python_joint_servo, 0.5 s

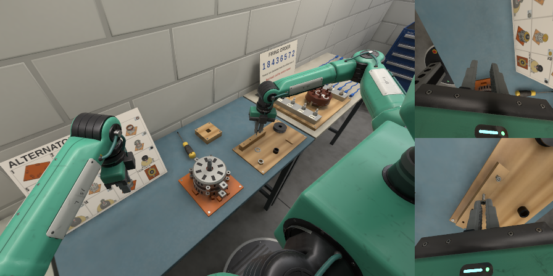R joints 101 49 -111 115 -89 75 -76, 522 -226 73, 0 1 -100, -65 -76 -1, 8. L joints 100 72 -86 116 -82 101 116, 483 385 215, 0 1 -100, 95 -33 0, 24. Torso joints 636. Base. Camera 112 369 700, 57 -41 -71, -58 -82 1
right.servo_j([1.766, 0.859, -1.938, 2.002, -1.547, 1.311, -1.321])
right.gripper.move(0.008)
left.servo_j([1.751, 1.265, -1.509, 2.032, -1.423, 1.757, 2.021])
left.gripper.move(0.024)
torso.move(0.636)
base.move(0.000, 0.000, 0.000)

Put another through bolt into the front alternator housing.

right.servo_j([1.911, 0.769, -1.852, 2.034, -1.371, 1.422, -1.220])
right.gripper.move(0.000)
left.servo_j([1.751, 1.265, -1.510, 2.031, -1.423, 1.756, 2.020])
